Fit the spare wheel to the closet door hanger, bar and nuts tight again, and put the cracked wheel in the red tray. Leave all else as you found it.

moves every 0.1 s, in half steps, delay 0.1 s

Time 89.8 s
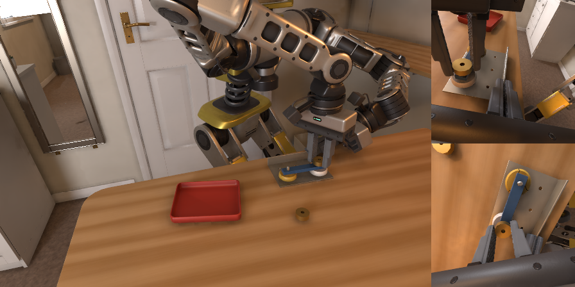C530 R549594381501600500431500573025e487503373 L548598396412545485483500599002e628575470

R500500500500460500500
R500500500500460500500
R500500500500460500500
R500500500500460500500
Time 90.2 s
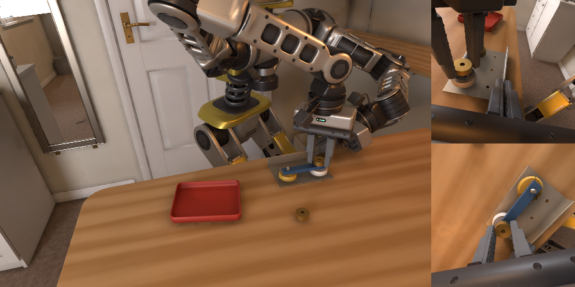C530 R549594381501600500413500549025e486505372 L548598396412545485483500599003e628575470

R500500500500460500500
R500500500500460500500
R500500500500460500500
R500500500500460500500
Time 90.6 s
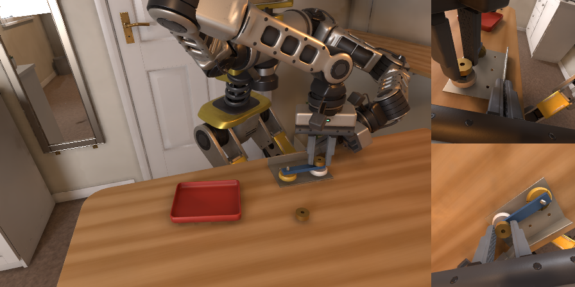C530 R549594381500600500402500519025e486506371 L548598396412545485483500599003e628575470

R500500500500460500500
R500500500500464500500
R500500500500478500500
hold
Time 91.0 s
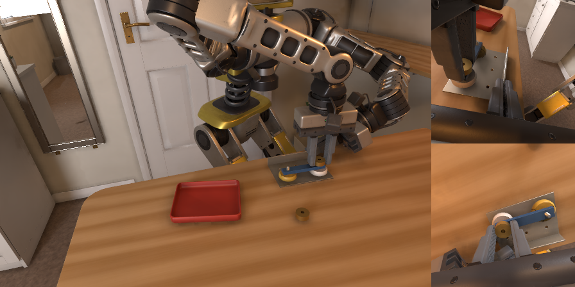C530 R549594381500600501401500490025e485507371 L548598396412545485483500599003e628575470

hold
R500500500500492500500
R500500500500454500500
R500500500500414500500
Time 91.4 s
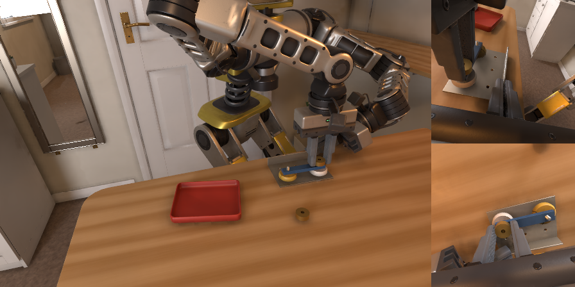C530 R549594381500600501401500484025e485507371 L548598396412545485483500599003e628575470

R500500500500396498500
R500500500500392498500
R500500500500392498500
R500500500500392500500
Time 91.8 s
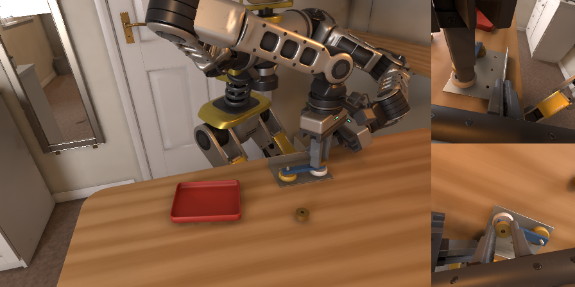C530 R550594381500600501438501422025e484510369 L548598396412545485483500599002e628575470

R500500500500392500500
R500500500500418498500
R500500500500460498500
hold
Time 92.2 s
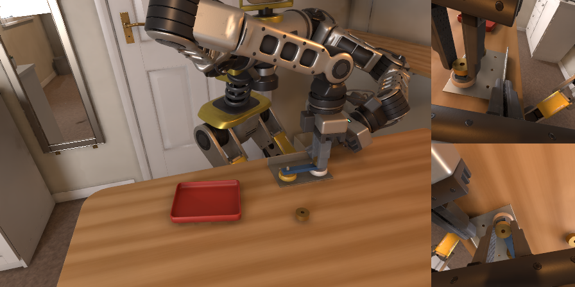C530 R550594381500600501508501400025e484512369 L548598396412545485483500599003e628575470

hold
R500498500
R500496500
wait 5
R500498500500500500515
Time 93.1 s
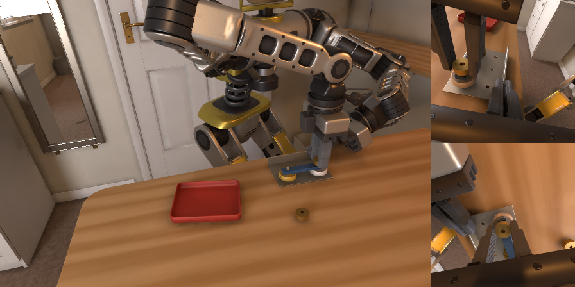C530 R550594381501600500512500401025e483512369 L548598396412545485484500599002e628575469

R500498500500500500514
hold
hold
hold
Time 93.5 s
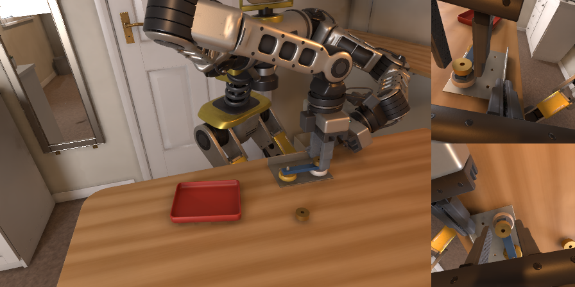C530 R550594381501600500512500401039e483512369 L548598396412545485483500599002e628575470

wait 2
R500500500500520500500
R500500500500542500500
R500500500500566500500
R500500500502586500500
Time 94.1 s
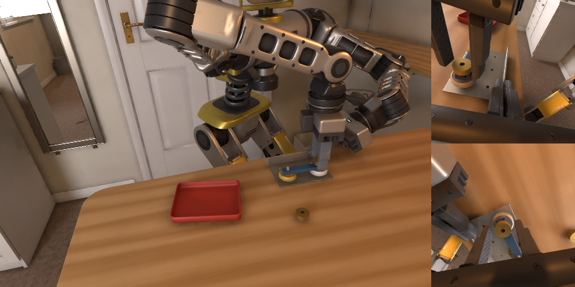C530 R550594381501600500490500401039e483511369 L548598396412545485483500599002e628575470

R502500500502592502500e506490504
R502500500500594502500
R500500500500594500500
R498498500500594500500
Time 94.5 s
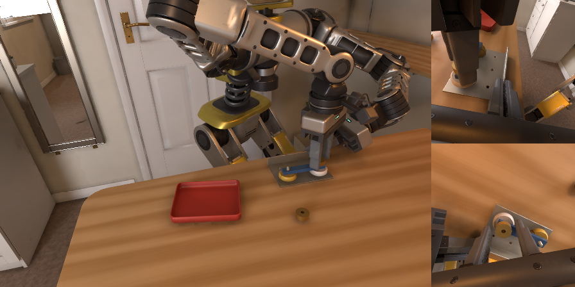C530 R550594381500600501427501431039e485508370 L548598396412545485483500599002e628575470

R498500502500594500500e506486506
R500500500500594500500
R500502500502594502500e500502498
R502500500502594502500
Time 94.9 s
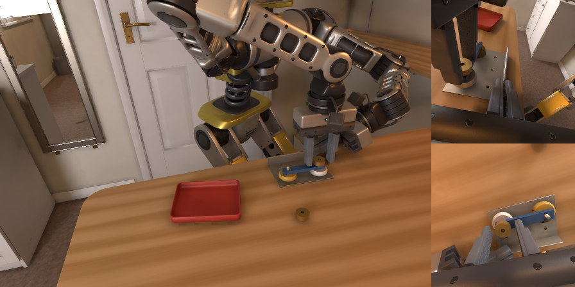C530 R550594381501600500400501496039e486504372 L548598397412545485483500599002e628575470

R500500500500594500500e502496502
R500498500500590500500e496506498
R500500500500574500500
R500500500500554500500e502498502
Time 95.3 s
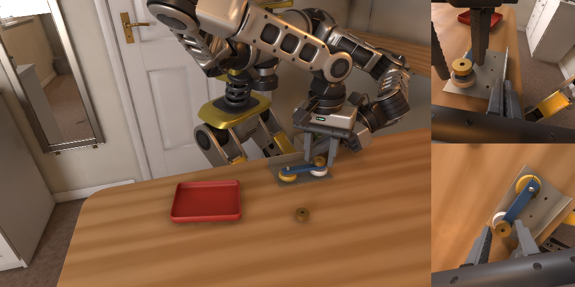C530 R550594381501600500424500565039e486505372 L548598397412545485484500599002e628575470

R500500500500528500500
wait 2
R500500500500500500500
hold
R500500500500500500496
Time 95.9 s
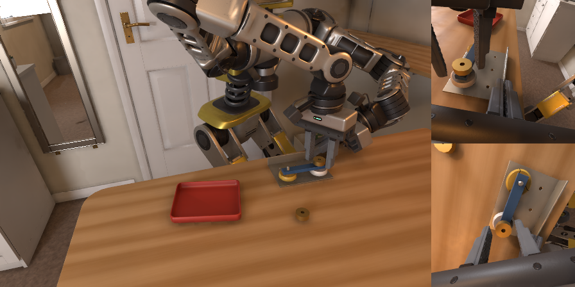C530 R550594381501600500433500575039e486505372 L548598397412545485483500599002e628575470

hold
R500500500500500500496
hold
R500500500500500500496
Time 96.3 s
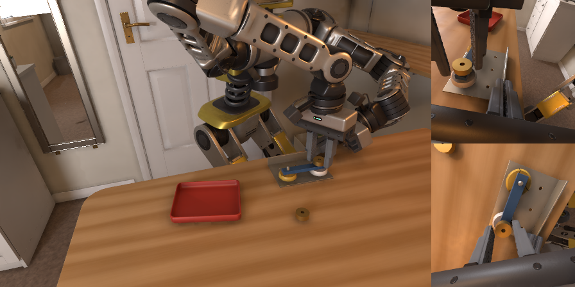C530 R550594381501600500433500575031e486505372 L548598397412545485483500599002e628575470

hold
R500500500500500500496
hold
R500500500500500500496
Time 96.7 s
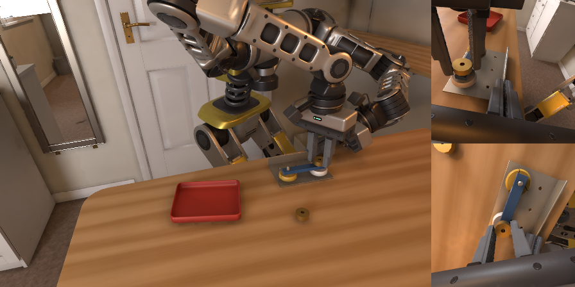C530 R549594381501600500433500575025e486505372 L548598396412545485483500599003e628575470

hold
R500500500500500500496
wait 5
R500500500500490500500
R500500500500474500500
R500500500500464500500
R500500500500460500500
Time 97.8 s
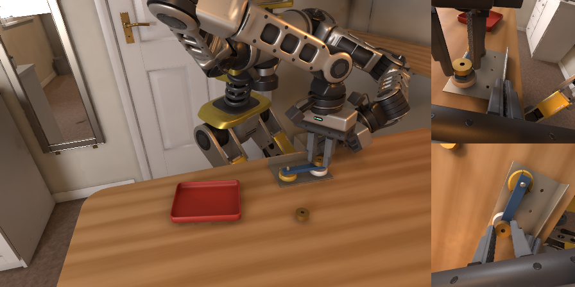C530 R549594381501600501427500568025e486505372 L548598396412545485483500599003e628575470

R500500500500460500500
R500500500500460500500
R500500500500460500500
R500500500500460500500
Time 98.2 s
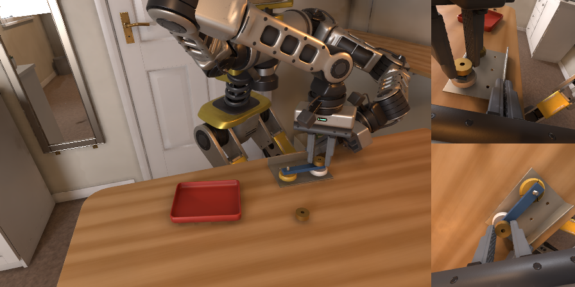C530 R549594381500600501409500543025e486506371 L548598396412545485483500599003e628575470

R500500500500460500500
R500500500500460500500
R500500500500460498500
R500500500500460498500
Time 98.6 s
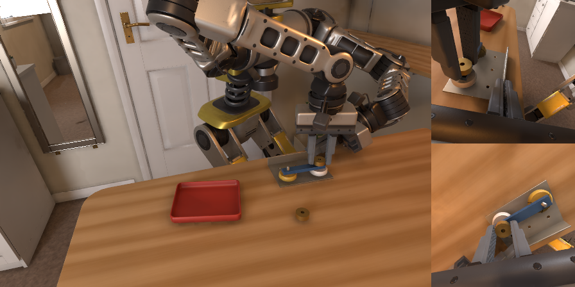C530 R549594381500600501401500513025e485507371 L548598396412545485483500599003e628575470

R500500500498460500500
R500500500498464500500
R500500500500478500500
hold
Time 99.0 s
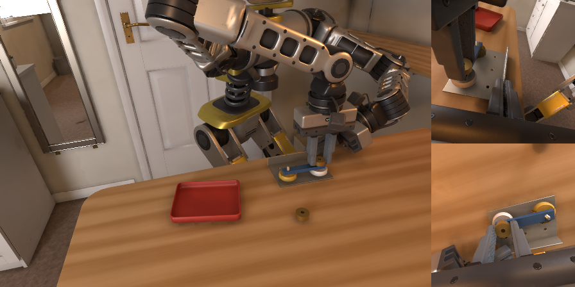C530 R550594381501600500401501483025e485508370 L548598396412545485483500599002e628575470

hold
R500500500500492500500
R500500500500454500500
R500500500500412500500
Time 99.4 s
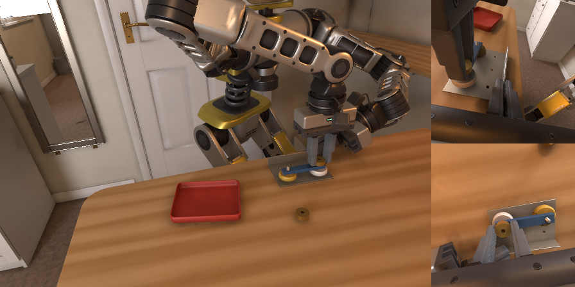C530 R549594381500600501403501477025e485508370 L548598396412545485483500599003e628575470

R500500500500394498500
R500500500500392498500
R500500500500392498500
R500500500500390500500
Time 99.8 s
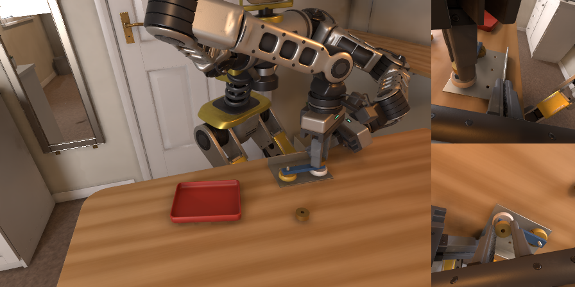C530 R550594381500600501444501417025e484511369 L548598396412545485483500599002e628575470

R500500500498390500500
R500500500500416498500
R500500500500460498500
R500500500500490500500
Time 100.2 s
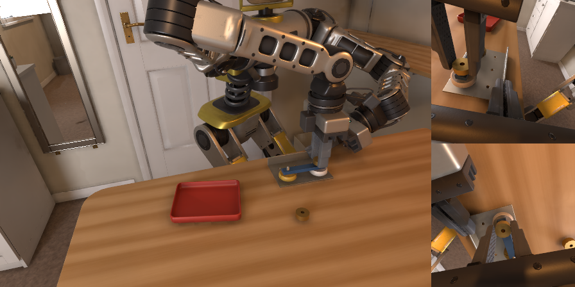C530 R550594381501600501519501402025e483513368 L548598396412545485483500599002e628575470

hold
hold
R500498500
R500496500
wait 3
R500498500
hold
hold
R500498500500500500514
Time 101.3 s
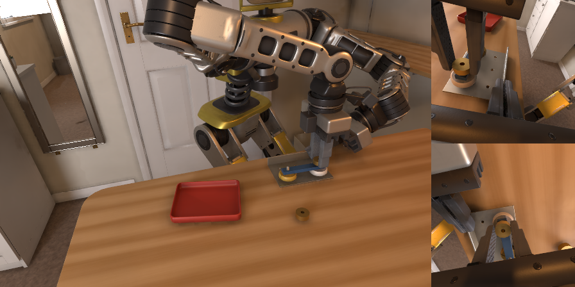C530 R549594381501600501521501402025e483513368 L548598396412545485484500599002e628575469

hold
hold
hold
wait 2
R500504500500506500500
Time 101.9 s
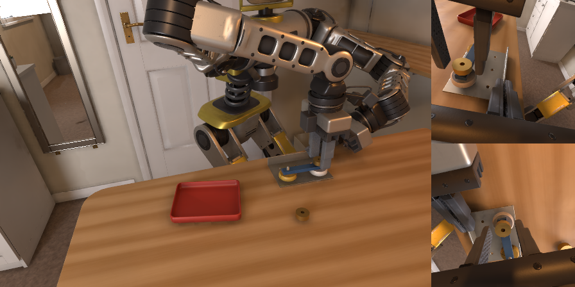C530 R550593381501600501521501402039e483513368 L548598396412545485483500599002e628575470

R500506500500512500500
R500504500500522500500
R500500500500536500500
R500500500500562500500
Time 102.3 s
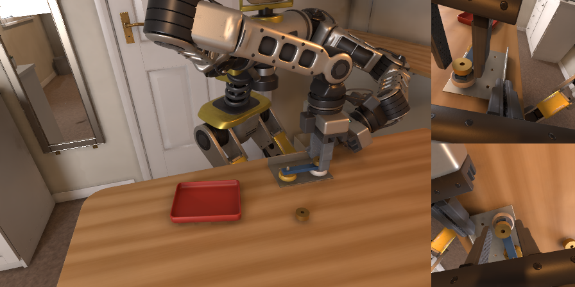C530 R550594381501600501503501400039e483512369 L548598396412545485483500599002e628575469

R500500500502584500500e504490504
R500500500502594500500
R500500500500598502500e506488506
R500500502500598502500
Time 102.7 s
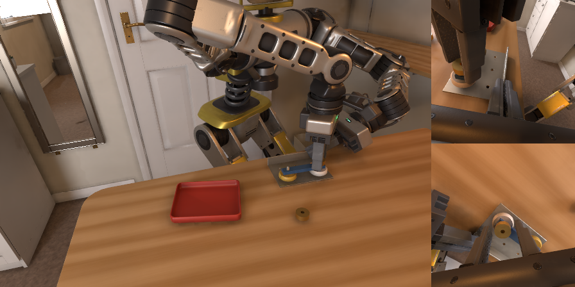C530 R549594381501600501446501416039e484510369 L548598396412545485483500599002e628575470

R500500500500598500500
R500498500500596500500
R500500500502596502500e508484506
R500500500502598502500e502492502
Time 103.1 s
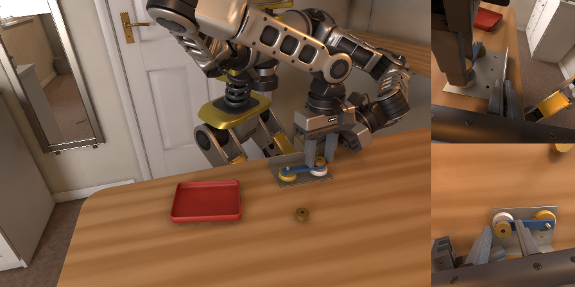C530 R549594381501600501403501475039e486506372 L548598397412545485483500599002e628575469

R500500500500598500500e498502498
R500500500500596500500
R500502500500594500500e506488506
R500500500500576502500
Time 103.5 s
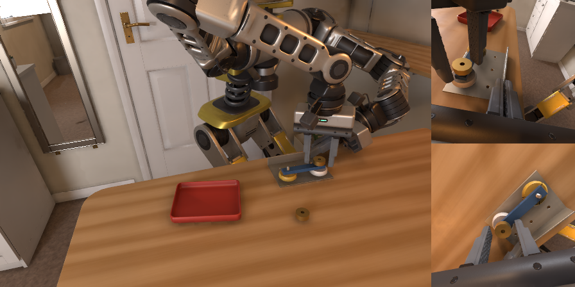C530 R550594381501600501412501547039e486505372 L548598397412545485483500599002e628575470

R500500500502554502500
R500500500500530500500
hold
hold
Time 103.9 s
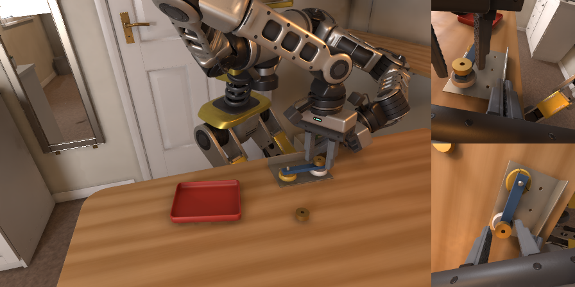C530 R549594381501600500434500575039e488502373 L548598397412545485483500599002e628575470

hold
R500498500500500500496
hold
R500500500500500500496
hold
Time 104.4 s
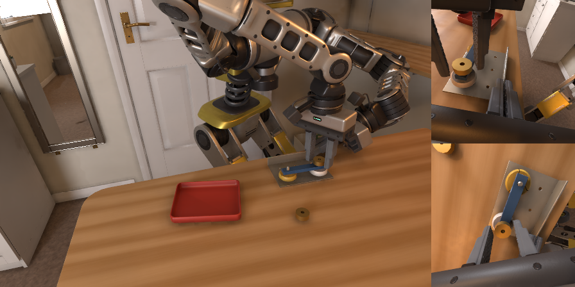C530 R549594381501600500433500575035e488502373 L548598397412545485483500599002e628575470

R500500500500500500496
hold
R500500500500500500496
hold
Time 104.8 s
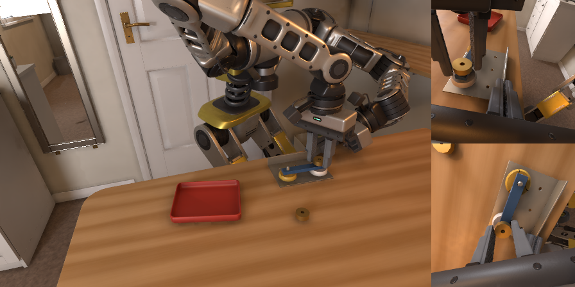C530 R549594381501600500434500575027e488502373 L548598396412545485483500599002e628575470

R500500500500500500496
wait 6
R500500500500490500500
R500500500500474500500
R500500500500462500500
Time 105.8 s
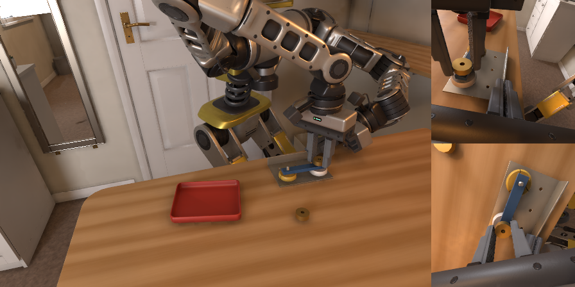C530 R549594381501600500431500573025e487502373 L548598397412545485484500599003e628575470

R500500500500460500500
R500500500500460500500
R500500500500460500500
R500500500500460500500
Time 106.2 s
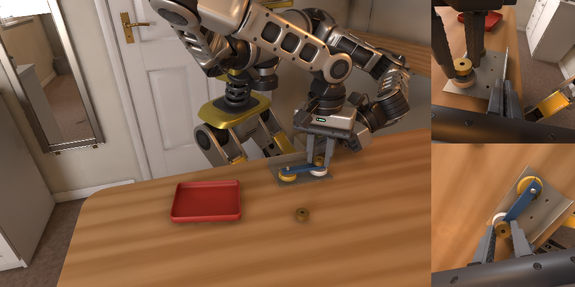C530 R549594381500600501413500549025e487504372 L548598397412545485484500599003e628575470

R500500500500460500500
R500500500500460498500
R500500500500460498500
R500500500500460500500
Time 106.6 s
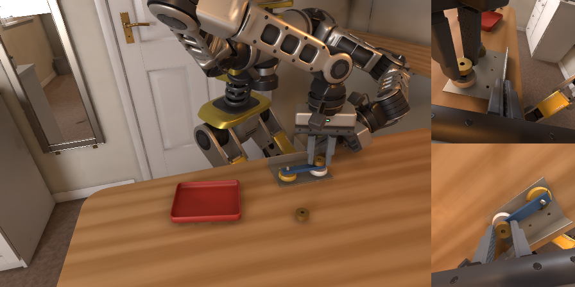C530 R549594381501600501402501520025e486505372 L548598397412545485484500599003e628575469

R500500500500460500500
R500500500500460500500
R500500500500464500500
R500500500500478500500
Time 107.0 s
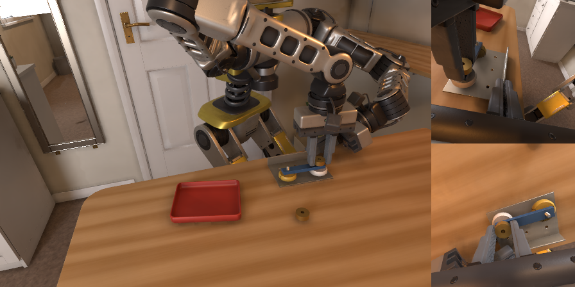C530 R549594381500600501401501489025e486506371 L548598397412545485484500599003e628575470

hold
hold
R500500500500492500500
R500500500500454498500
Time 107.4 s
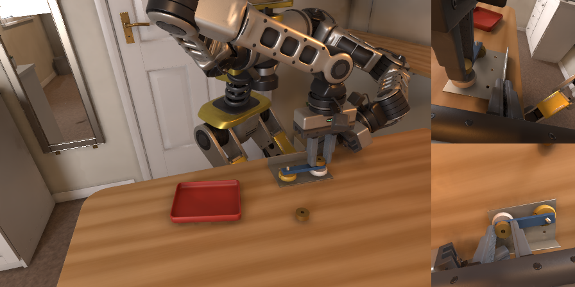C530 R549594381500600501402501479025e485507371 L548598397412545485484500599003e628575470

R500500500498414498500
R500500500498394498500
R500500500500390500500
R500500500500392500500
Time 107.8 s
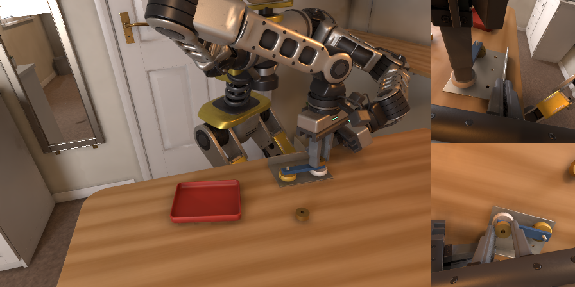C530 R550594381501600501428501431025e484509370 L548598397412545485484500599003e628575470

R500500500500392498500
R500500500500390498500
R500500500500416500500
R500500500500460500500
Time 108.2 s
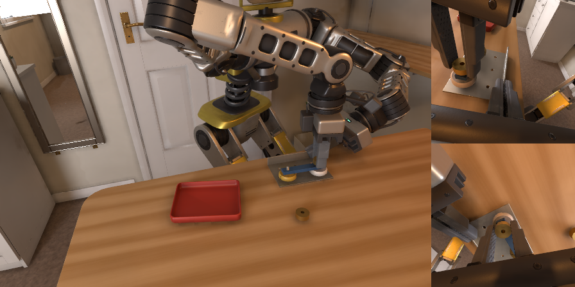C530 R550594381501600501503501400025e484511369 L548598397412545485484500599002e628575470

hold
hold
R500498500
R500496500
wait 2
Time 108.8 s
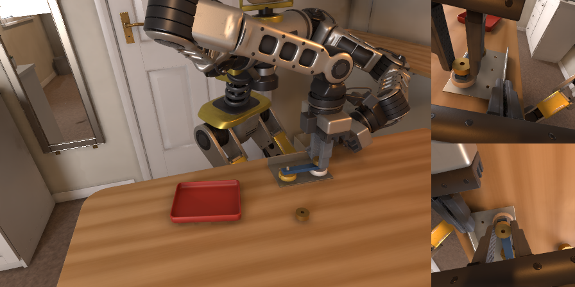C530 R550594381501600501521501402025e483512369 L548598396412545485484500599002e628575469

hold
R500498500
hold
hold
R500498500500500500515
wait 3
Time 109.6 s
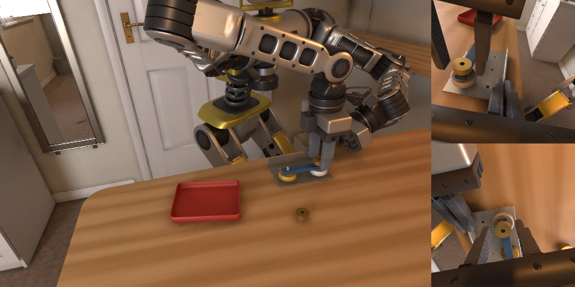C530 R550594381501600501521501402040e483511369 L548598396412545485484500599002e628575470

hold
R500502500500506500500
R500502500500512500500
R500502500500522500500
R500500500500536500500
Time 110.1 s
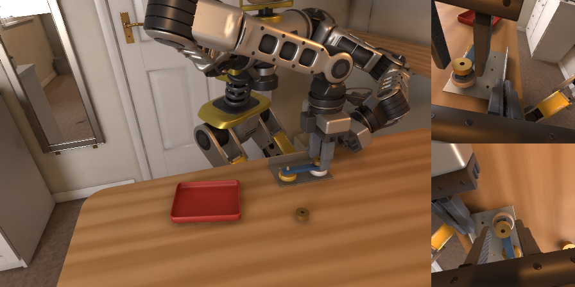C530 R550594381501600501514501401040e483511369 L548598396412545485483500599002e628575470

R500500500500562502500
R500500502500584502500
R500500500500594500500e504490506
R500500500502598500500
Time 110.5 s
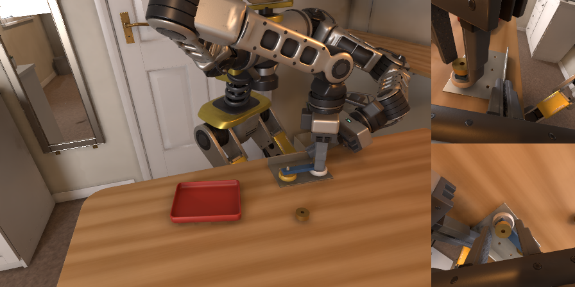C530 R550594381500600501463501407040e485509370 L548598396412545485483500599002e628575470

R500500500502598500500
R500498500500596502500
R500500500500596502500e510484508
R500500500500598502500e500502498
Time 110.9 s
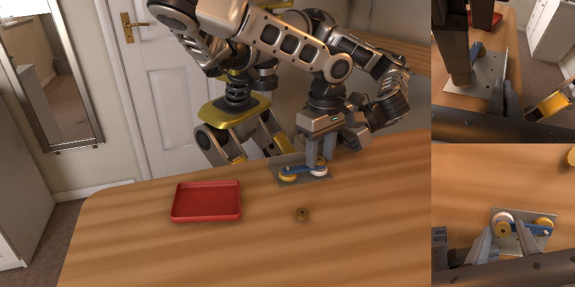C530 R549594381500600501410501457040e486505372 L548598397412545485483500599002e628575470

R500500500500598502500e498504496
R500500500500598500500e502498502
R500500500500598500500e498502500
R500500500500594500500
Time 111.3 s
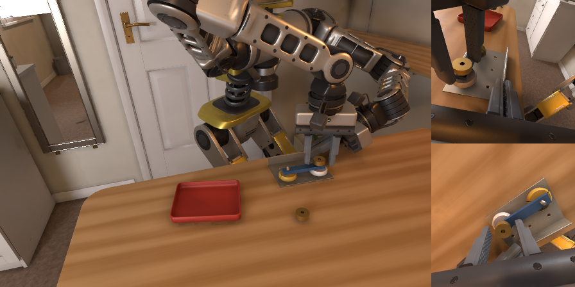C530 R549594381501600501405500531040e486505372 L548598397412545485483500599002e628575470

R500502500500576502500e506492504
R500500500500554502500
R500500500502530500500
hold
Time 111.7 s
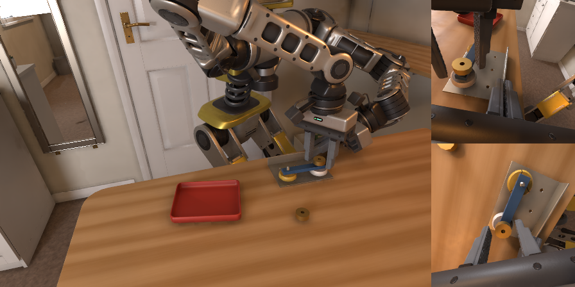C530 R549594381500600501432500574040e487504373 L548598397412545485483500599002e628575470

hold
R500500500500498500496
hold
hold
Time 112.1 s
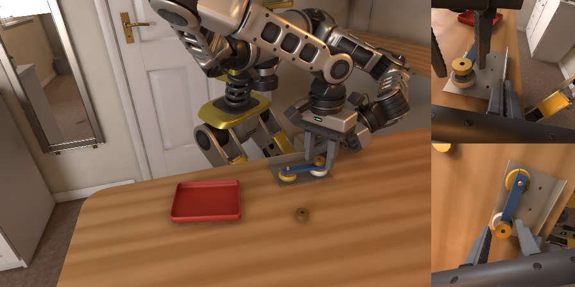C530 R549594381500600501433499574036e487504373 L548598397412545485483500599002e628575470

R500500500500500500496
hold
R500500500500500500496
hold
